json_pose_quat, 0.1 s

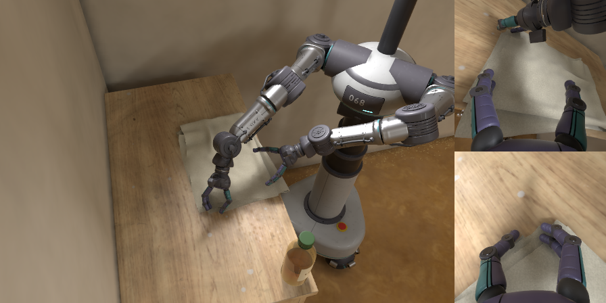R 572 -213 896, 64 17 -75, 18 -98 -7, 25, tips 0 -19 96, 8 18 97, -8 16 96. L 418 -155 941, 57 -67 -47, -56 -74 38, 83, tips 0 49 96, 8 -48 97, -8 -48 97. Camera 1003 78 1790, -54 -32 -78, -51 86 0
{"right": {"position": [0.572, -0.213, 0.896], "rotation": [0.067, -0.932, -0.072, -0.350], "gripper": 0.025, "thumb": [0.000, -0.019, 0.096], "index": [0.008, 0.018, 0.097], "middle": [-0.008, 0.016, 0.096]}, "left": {"position": [0.418, -0.155, 0.941], "rotation": [0.313, 0.838, -0.181, 0.409], "gripper": 0.083, "thumb": [0.000, 0.049, 0.096], "index": [0.008, -0.048, 0.097], "middle": [-0.008, -0.048, 0.097]}}

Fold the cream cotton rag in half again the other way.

{"right": {"position": [0.567, -0.218, 0.893], "rotation": [0.068, -0.933, -0.071, -0.347], "gripper": 0.026, "middle": [-0.008, 0.019, 0.097]}, "left": {"position": [0.417, -0.155, 0.942]}}
